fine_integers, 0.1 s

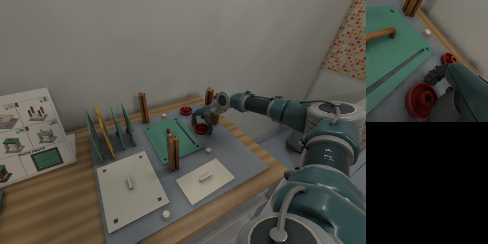R 504 -561 30, 0 0 -100, 100 -1 0, 83, tips 15 -2 124, 24 95 125, 7 95 126, -10 40 66, -22 39 59. Base. Head -44 39. Camera 114 -66 566, 56 -54 -63, -69 -72 0
50410,-56138,2972,-22323,-22087,-90,8251,1524,-221,12430,2414,9540,12548,672,9520,12569,-985,4025,6605,-2162,3936,5916,0,0,0,-7635,6750

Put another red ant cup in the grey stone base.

50490,-56135,2627,-22325,-22084,-93,8250,1530,-213,12432,2409,9544,12546,668,9519,12566,-990,4074,6552,-2149,3937,5920,1,12,-1,-7623,6753
